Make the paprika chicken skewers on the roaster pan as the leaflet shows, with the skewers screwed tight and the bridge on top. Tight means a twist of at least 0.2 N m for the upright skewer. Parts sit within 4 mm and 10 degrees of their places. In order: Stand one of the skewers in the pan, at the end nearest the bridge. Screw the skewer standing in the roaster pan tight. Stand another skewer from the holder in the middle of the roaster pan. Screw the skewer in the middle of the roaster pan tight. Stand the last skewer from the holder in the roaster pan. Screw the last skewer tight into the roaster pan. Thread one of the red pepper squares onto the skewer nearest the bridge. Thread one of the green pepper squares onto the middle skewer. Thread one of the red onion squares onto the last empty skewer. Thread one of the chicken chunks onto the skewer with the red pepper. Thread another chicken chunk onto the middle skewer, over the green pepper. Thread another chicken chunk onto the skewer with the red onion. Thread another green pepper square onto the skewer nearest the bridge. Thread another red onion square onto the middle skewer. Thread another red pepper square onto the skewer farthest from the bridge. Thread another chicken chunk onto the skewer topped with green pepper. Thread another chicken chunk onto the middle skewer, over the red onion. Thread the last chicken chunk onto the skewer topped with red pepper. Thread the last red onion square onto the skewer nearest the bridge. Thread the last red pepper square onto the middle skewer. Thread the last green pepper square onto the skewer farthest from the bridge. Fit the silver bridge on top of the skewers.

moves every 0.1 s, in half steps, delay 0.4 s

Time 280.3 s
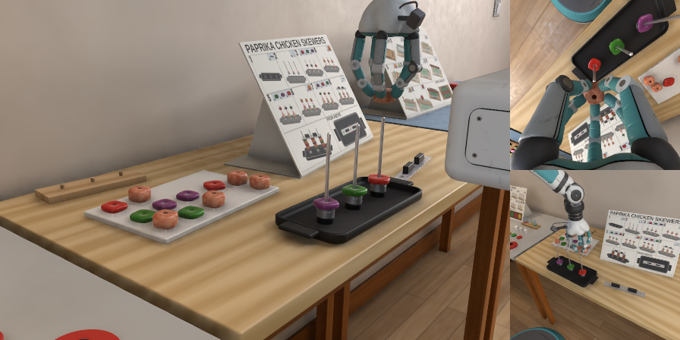C517 R556536482500600500429500570028t500478647i521494646m513518647r487518646l479493647e581408409

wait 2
R503512497
R503528497
R501532498
R501526498
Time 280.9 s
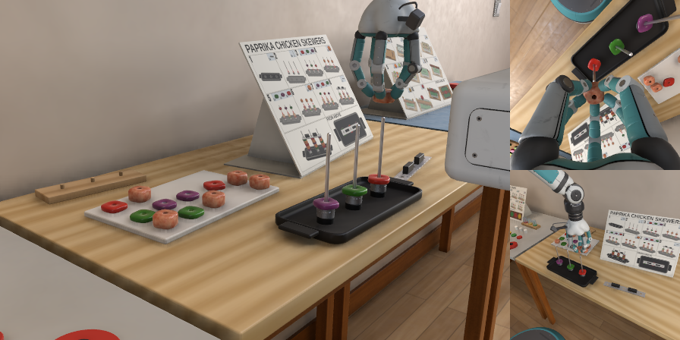C517 R556537482500600500429500570028t500478647i521494646m513518647r486518646l478493647e581408409

R501526498
R503534499
R502556501
R503580499
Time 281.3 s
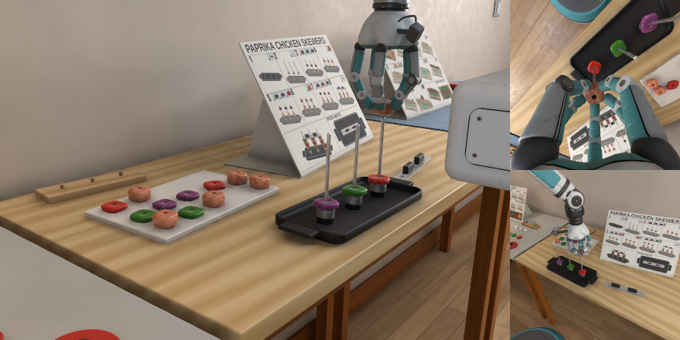C517 R556542482500600500429500570028t500478647i521494646m513518647r486518646l478493647e580409411

R501590498
R501586498
R501564498
R503540499t500508496i491500496m494493495r506491495l509503495
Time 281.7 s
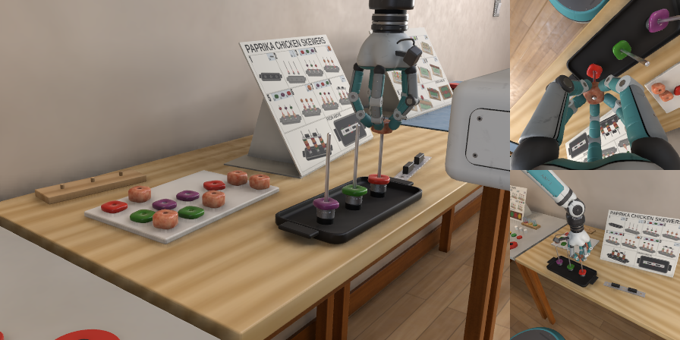C517 R556552482500600500429500570028t500478647i521494646m513518647r486518646l478493647e578412417

R503516499t500503499i497500499m498498499r502497499l503501499
Rt500499500i501500500m500501500r500501500l499500500
R501498498m500501500
Rm500501500r499501500
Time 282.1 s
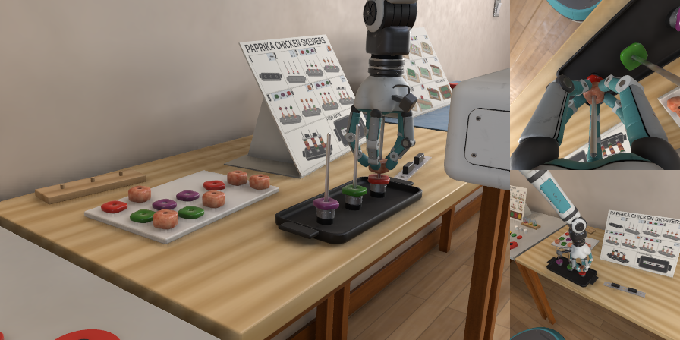C517 R556569482500600499429500570028t500478647i521494646m513518647r486518646l478493647e574420429

Rt500499500i500499500m500501500l500500499
Rt500497499i502499499m501502499r498502499l498499499
Rt500493499i507497499m504505499r497505499l494498499
Ri507497500r497505500l493498500
Rt500497500i504498500m502503500r498503500l496499500
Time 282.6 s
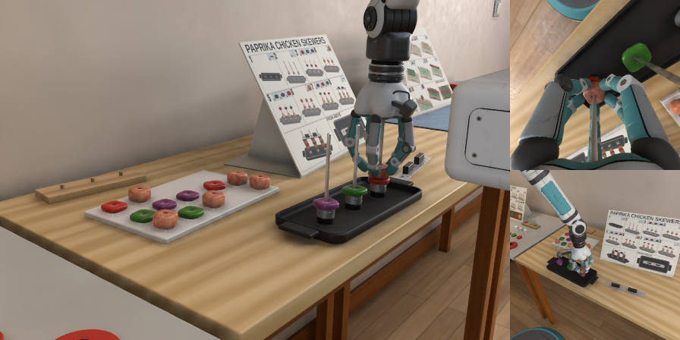C517 R556570482500600500429500570032t500476648i523493647m514519647r485520647l476492647e574422430

Ri500500501l500500501
hold
hold
Rl501500500
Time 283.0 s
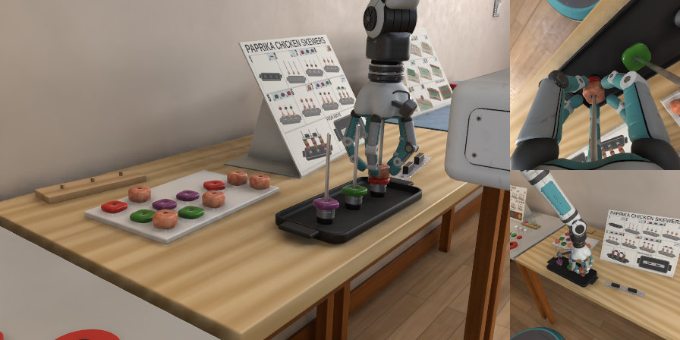C517 R556570482500600500429500570043t500470647i529491646m517523646r483523646l471490646e574422430

hold
R501496498
R501482498
R501464498
R503434499
R503408499
R501394498
R493398497
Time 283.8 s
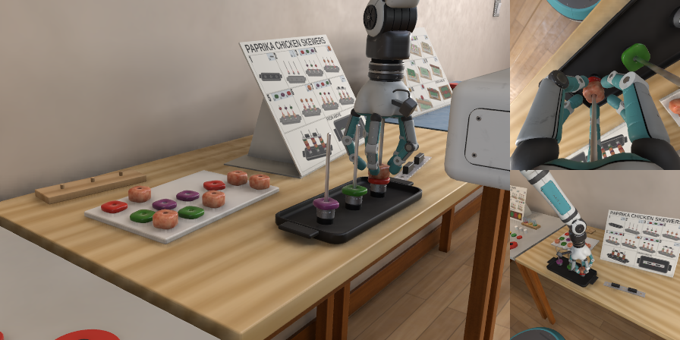C517 R556569482500600500429500570043t500470647i528491647m517524646r482524646l472491647e574421429

R460434494500494500500
R423476488500490500500
R401510484498492499500
R398526481498494499500
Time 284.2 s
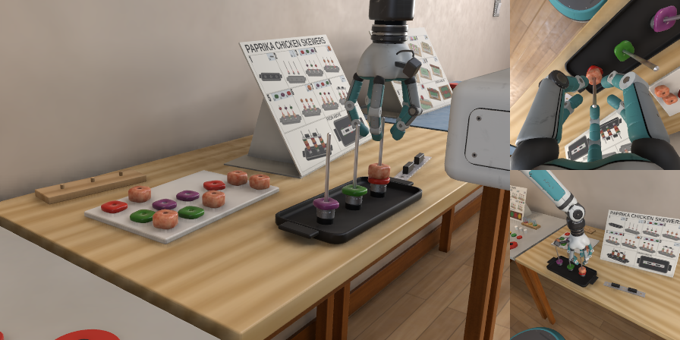C517 R556551482500600500429500570043t500470647i528491647m517524646r482524646l472491647e578412417

R401534480500498500500
R401536478501504503500
R402540476501508503500
R405542475499508502500
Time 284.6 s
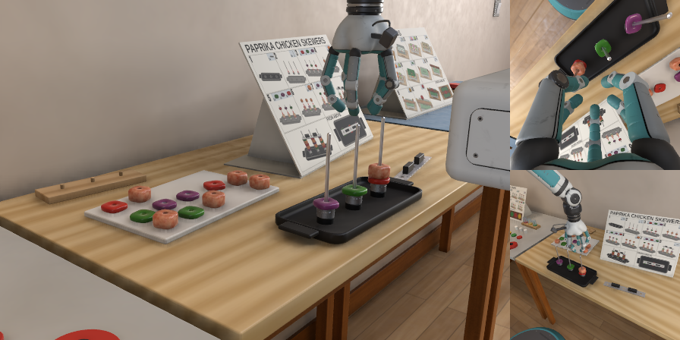C517 R542544480500600500425500567043t500470647i528491647m517524646r482524646l472491647e574411413

R407544474
R407544474499498502500
R407544474501490503500
R409544475501484503500
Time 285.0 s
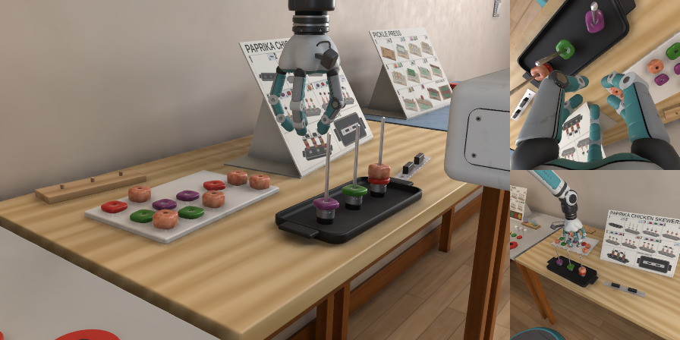C517 R520552476501600500427500568043t500470647i528491647m517524646r482524646l472491647e562417417

R419538476499482502500
R433532479499484502500
R454522485501488503500
R473512492501492503500
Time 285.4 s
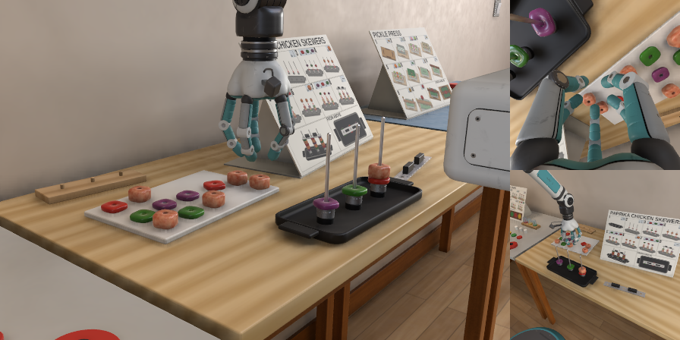C517 R500562470501600500426501567043t500470647i528491647m517524646r482524646l472491647e549425420

R490504498
hold
R502498501500500500500
hold
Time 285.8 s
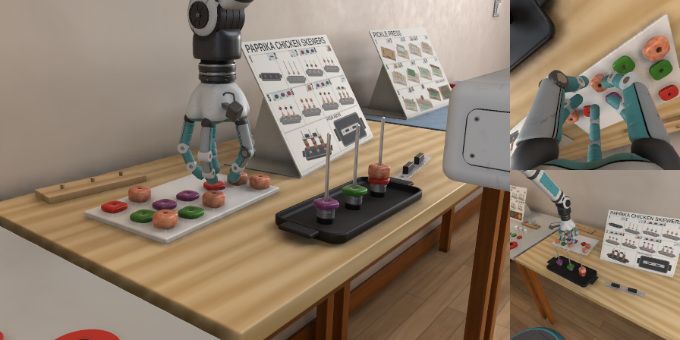C517 R485569466500600500419500558043t500470647i528491647m517524646r482524646l472491647e539433420

hold
R502506501
R504516501
R504526501
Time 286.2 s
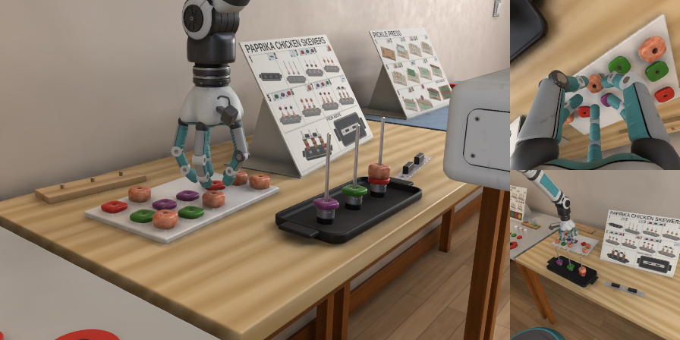C517 R483570465500600500418500557043t500470647i528491647m517524646r482524646l472491647e538434420

R504532501
R504528500
R503518499
R503508499
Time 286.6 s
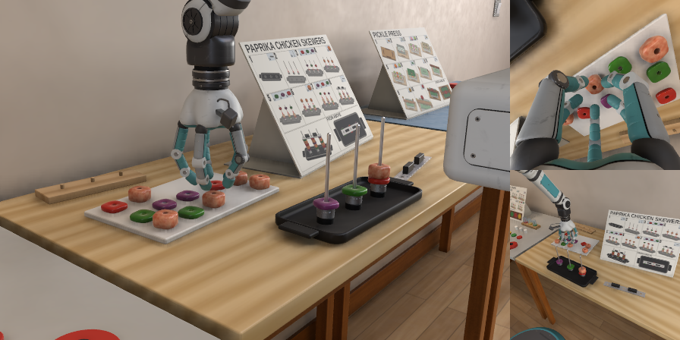C517 R483572466500600500418500557043t500470647i528491647m517524646r482524646l472491647e537435421

hold
hold
R502498501t500504500i496501500m498498500r502498500l504502499
Rt500505500i495502500m497496500r503497500l506502499
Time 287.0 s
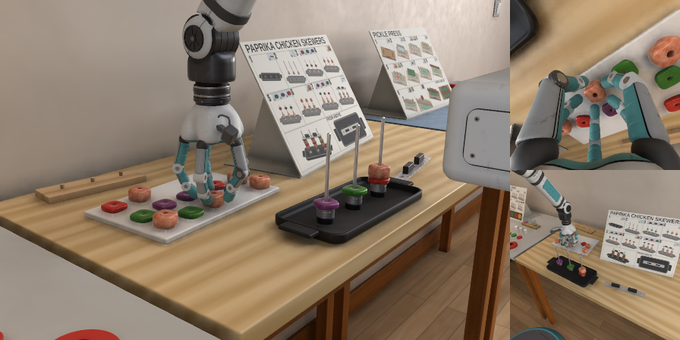C517 R483578466500600500418500557043t500470647i528491647m517524646r482524646l472491647e536438422

Rt500505500i495502500
Rt500505500i494502500m497496500r502497500l505502500
Rt500505500i494501500m497496500r502497500l504501500
Rt500501500i499500500m500499500r502497501l502501501
Rm500500499r502496500l499500500
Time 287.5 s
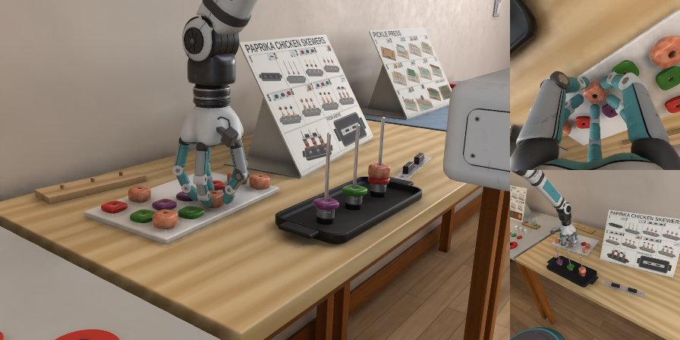C517 R483578466500600500418500557039t500473647i525492647m516522647r484523646l475492647e535439422

Rt500505498i494502497m497495498r502497499l505501498
Rt500509496i488504495m494491496r504494496l509503495
Rt500512495i484505493m492488494r507491494l514504494
Ri485504493r507491494l513504494
R503490499
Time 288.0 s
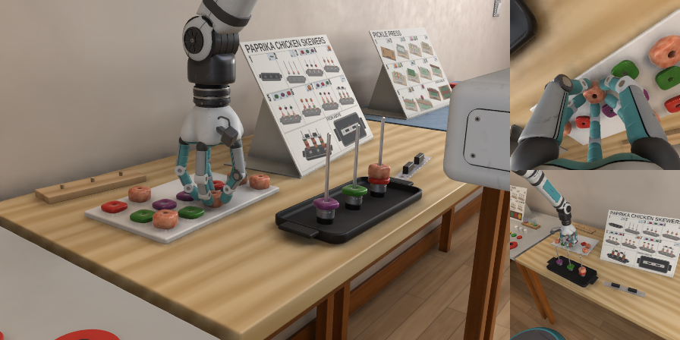C517 R483578466500600500418500557033t500476647i523493648m515521647r486519647l477493647e535439422

R503476499t500509496
R502462501
R504458501
R504468501
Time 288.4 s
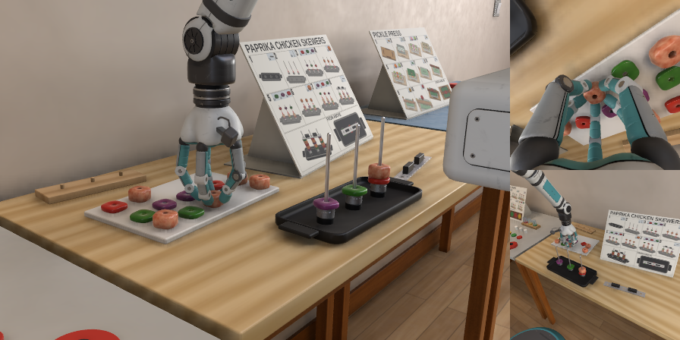C517 R483578466500600500418500557029t500478647i521494647m513519647r487519646l479494646e535439422

R503484499
hold
hold
hold
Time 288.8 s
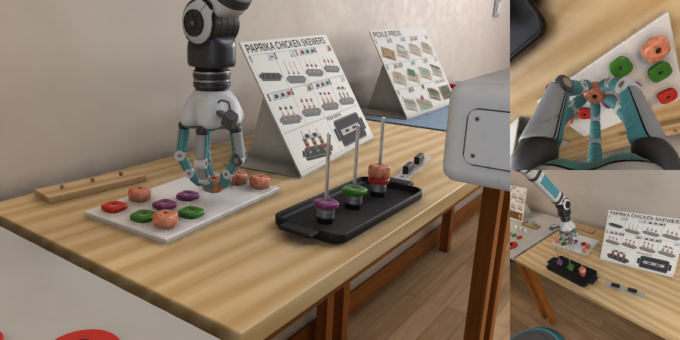C517 R483571466500600500418500557029t500478647i521494647m513519647r487519646l479494646e538435421

R515492501500498500500
R532482501500496500500
R555468501500492500500i486503493m494488494r505490495
R575458500500490500500
R587450501500488500500
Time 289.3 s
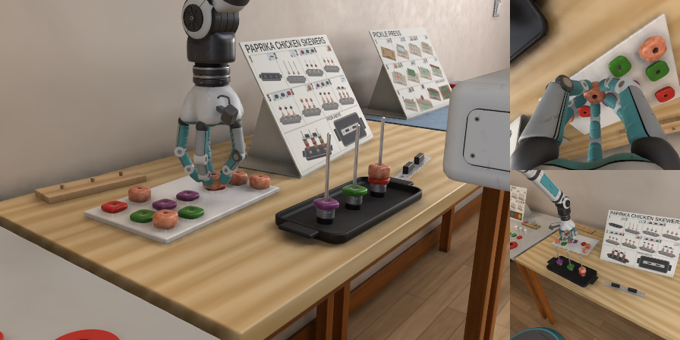C517 R483570466500600500418500557029t500478647i521494647m513519647r487519646l479494646e538434420

R592448500500488500500
R592448500500488500500
R591448502498486499500
R591448502499486497500
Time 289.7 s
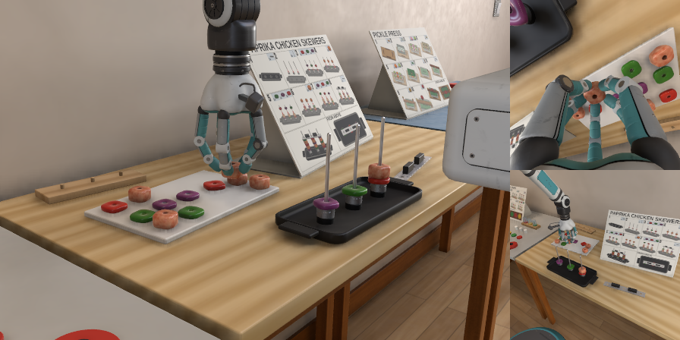C517 R493564466500600500415500552029t500478647i521494647m513519646r487519646l479493646e545427418

R592450500501488498500
R592450500501488498500
R589450501498488499500
R578456502498488499500m495489495
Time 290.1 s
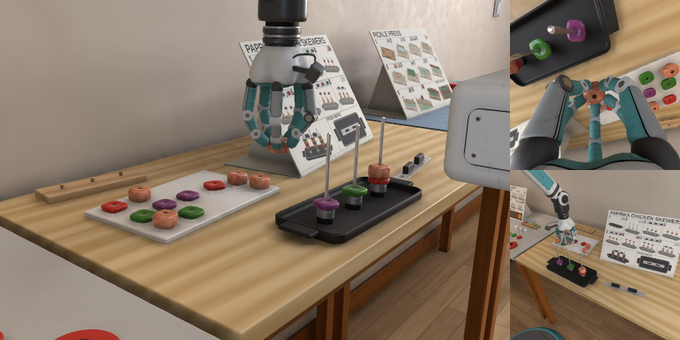C517 R515552466499600500410499543029t500478647i521494647m513519646r487519646l479493646e562414411

R564464500501490498500
R545474500501494498500
R528484500
R513492499
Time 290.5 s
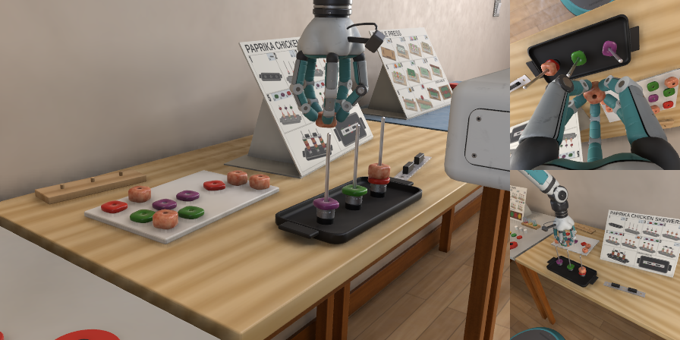C517 R534541466499600500406499534029t500478647i521494647m513519646r487519646l479493646e575407403

hold
hold
hold
hold
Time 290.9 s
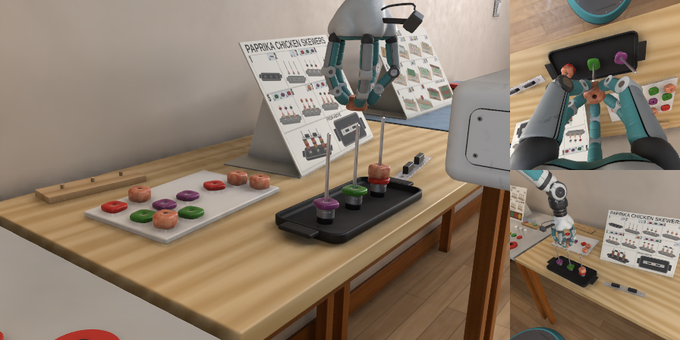C517 R542537466499600500405499531029t500478647i521494647m513519647r487519646l479493646e578405400

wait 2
R502514501
R502528501
R503530499
R503526499i485502493m496489495l513503494
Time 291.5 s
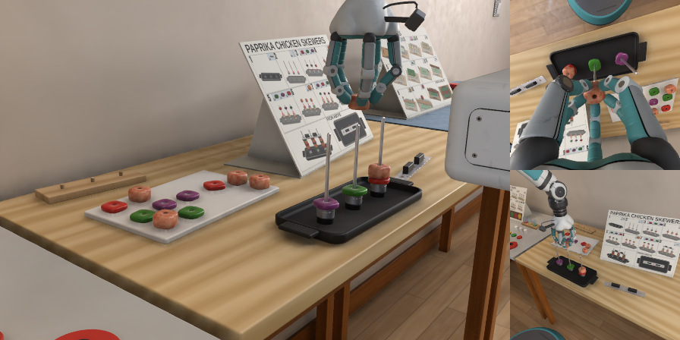C517 R543536466500600500405500531029t500478647i521494647m513519647r487519646l479493646e578405400

R503528499
R502534501
R503556499
R502580501
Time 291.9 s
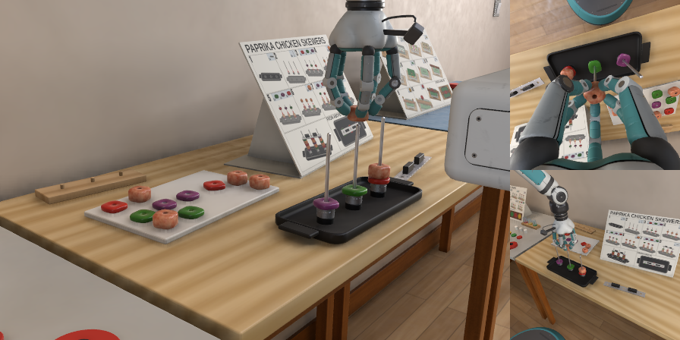C517 R543542466500600500405500531029t500478647i521494647m513519647r487519646l479493646e577406403

R500590500
R500586500
R503564499
R503540499t500507497i489502495m497492496r504493496l510502495
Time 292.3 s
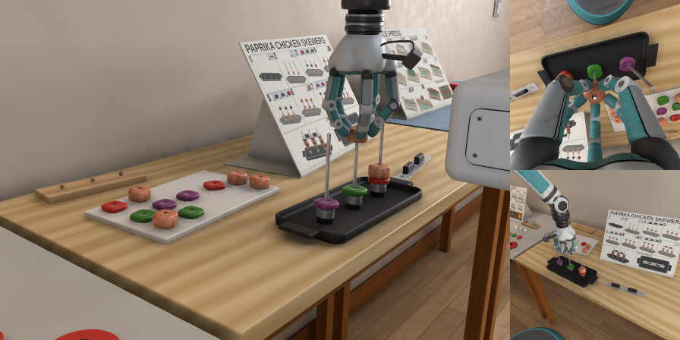C517 R543552466500600500405500531029t500478647i521493647m513519647r487519646l479493647e574409409

R503518499t500502499i496501499m499497499r501497499l503501499
Rt500499500i501500500m500501500r499500500l499500500
Rr499501500
Rm501501500l499500500
